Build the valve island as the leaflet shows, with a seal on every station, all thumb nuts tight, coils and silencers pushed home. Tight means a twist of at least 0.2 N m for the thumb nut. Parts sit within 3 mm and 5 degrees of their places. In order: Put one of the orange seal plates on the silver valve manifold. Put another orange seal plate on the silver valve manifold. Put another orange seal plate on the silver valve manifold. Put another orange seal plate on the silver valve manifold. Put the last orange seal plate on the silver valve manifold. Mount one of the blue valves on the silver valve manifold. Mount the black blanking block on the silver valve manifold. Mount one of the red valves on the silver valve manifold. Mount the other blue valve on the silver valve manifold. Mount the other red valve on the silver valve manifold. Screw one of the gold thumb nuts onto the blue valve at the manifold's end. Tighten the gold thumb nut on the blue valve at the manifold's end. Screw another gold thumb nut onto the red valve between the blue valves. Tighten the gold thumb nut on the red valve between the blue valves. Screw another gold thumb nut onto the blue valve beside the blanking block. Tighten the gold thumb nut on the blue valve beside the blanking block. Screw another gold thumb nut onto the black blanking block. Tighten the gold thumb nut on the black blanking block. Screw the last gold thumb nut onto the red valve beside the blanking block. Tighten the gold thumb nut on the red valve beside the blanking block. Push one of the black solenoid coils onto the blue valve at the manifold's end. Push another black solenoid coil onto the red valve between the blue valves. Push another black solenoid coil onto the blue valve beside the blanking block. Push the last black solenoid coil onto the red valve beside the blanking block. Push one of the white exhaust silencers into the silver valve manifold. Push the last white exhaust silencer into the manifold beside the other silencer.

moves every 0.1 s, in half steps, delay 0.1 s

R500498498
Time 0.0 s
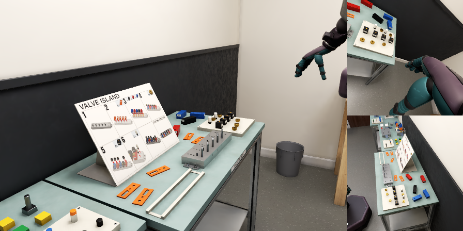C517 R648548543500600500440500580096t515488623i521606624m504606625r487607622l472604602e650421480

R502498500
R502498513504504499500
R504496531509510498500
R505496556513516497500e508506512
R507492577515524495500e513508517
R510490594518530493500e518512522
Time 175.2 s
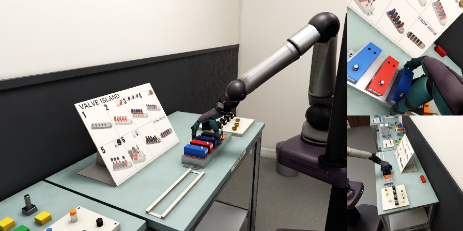C517 R530602501501600502413500550093t515492624i524600625m506601625r490541565l479539559e626498487

R499448504r500499501
R495450513
R483462533t500512500i500488500m500489500
R467478561
R450488588t500510500i500489500m500489500
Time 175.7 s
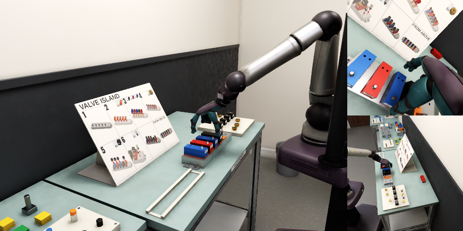C517 R529594503501600502413500550088t515495625i524598626m506599626r490540566l479539559e629496491

R437496608t500509500i500488500m500488500
R431498621t500512500i500488500m500488500
R429498626i500495500m500490500
R429498628500498502500t500507500i500496500
R427498628t500501499i500496499m500497499
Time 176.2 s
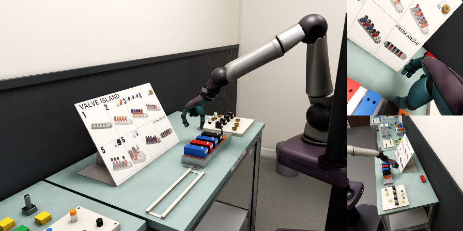C517 R517593523501600502413500550050t515514625i524579625m506579626r490540566l479539559e618499494

R427498628t500502500i500498500m500499500
R427498628t500505499i500497500m500496499
R427498628498500502500t500500501i500501500m500500501
R427498628t500499500m500501500
R429498628t500498500i500501500m500502500
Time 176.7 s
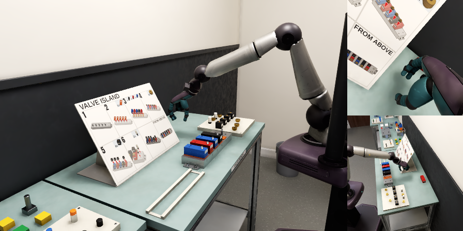C517 R500593550501600501413501549043t515518625i524576625m506576625r490540566l479539559e599507509

R429498626499498504500
R429502626
R427510626
R433524621
R439540610
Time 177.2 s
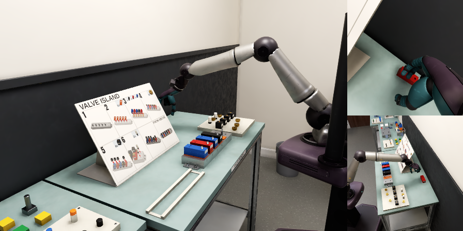C517 R487593573501600500412500548045t515517624i524577625m506577625r490540566l479539559e588518523

R452546586
R468540559
R483524533
hold
R499502506
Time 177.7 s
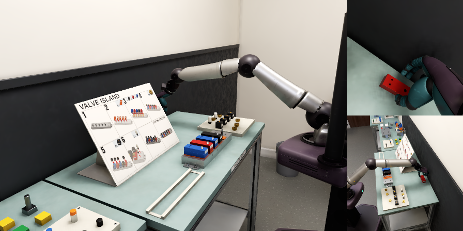C517 R477601590500600500412500548045t515517624i524577625m506577625r490540566l479539559e578535536

hold
hold
hold
R504502499
R504506501
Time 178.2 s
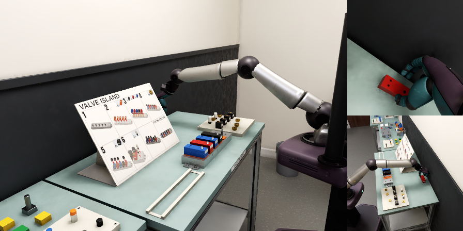C517 R476601590500600500412500548045t515517624i524577625m506577625r490540566l479539559e578535536

R504516501
R504528501
R502538498
R502540498t500505500i500495500m500495500
R502530498
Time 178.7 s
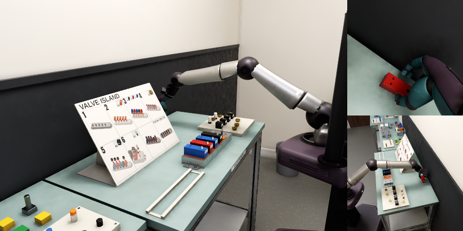C517 R477606590500600500413500548045t515517624i524576625m506577625r490540566l479539559e578536536

R502520498t500505500i500495500m500495500
Rt500504500i500495500m500495500
Rt500504500i500495500m500495500
Rt500504500i500495500m500495500
Rt500504500i500498500m500495500
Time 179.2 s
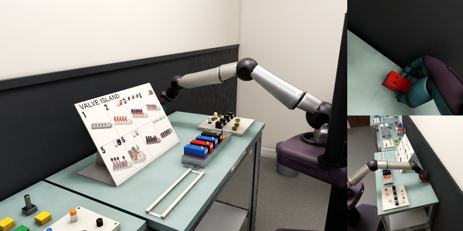C517 R476610590500600500412500548030t515523625i524568626m506568625r490540566l479539559e577538536

Rt500504499m500499499
Rt501511497i499495498m500496498r500501498l500500498
Rt502519495i499491498m499492497r500500497
Rt502519495i499491498m499491497l501500497
Rt502519495i499490498m499491497r500500497
Rm500491497r500500497l501501498
Rr500500497l501501498
Rr500500497l500500498
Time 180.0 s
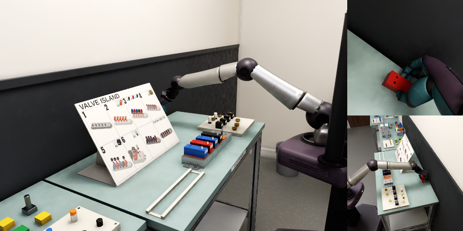C517 R476610590500600500412500548027t515525624i524567625m506567625r490540562l479540556e577538536

R504496499l500500498
Rr500501497l500500498
hold
Rl500501498
hold
Rr499501499
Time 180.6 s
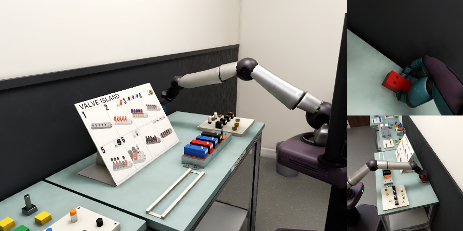C517 R477610590500600500412500548027t515525624i524567625m506567625r491541557l479541552e577537536

hold
R502492500
R502486500r500502499l500501499
R502482500
R504480501
R506482499
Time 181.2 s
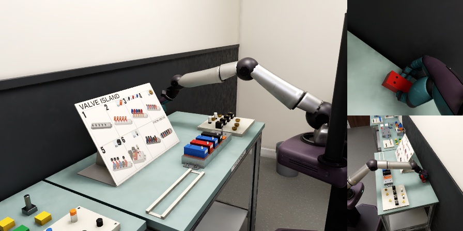C517 R477609590500600500412500548027t515525624i524567625m506567625r490543556l478542551e577537536

R513486497500504500500
R531492490500516500500
R557496481500532500500e512448439
R582496466500548500500e516432403
R604496450500562500500
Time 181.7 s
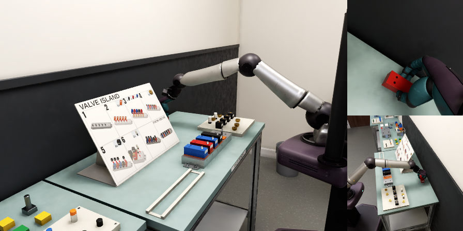C517 R482607589500600500418500557027t515525624i524567625m506567625r490543556l478542551e579533533

R614496433500572500500
R614496421500576500500
R605496407500578500500
R594494397500580500500
R582494390500578500500
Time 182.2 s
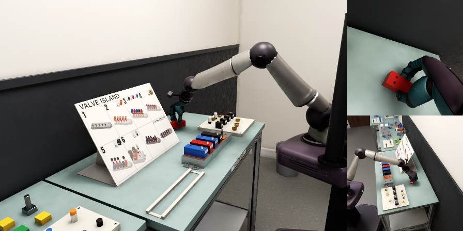C517 R502607574499600499453500588027t515525624i524567625m506567625r490543556l478542551e583521505

R569494390502574498500
R554494403502562498500
R539496426500546498500
R524500452500530498500
R513504474
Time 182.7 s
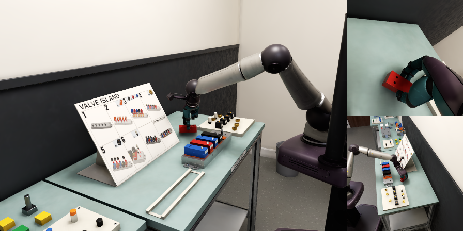C517 R514607555499600500497500600027t515525624i524567625m506567625r490543556l478542551e586522479

R507508487500508498500
R503510495
R502510498
R502512500
R502510500t500510498i499495499m500496499
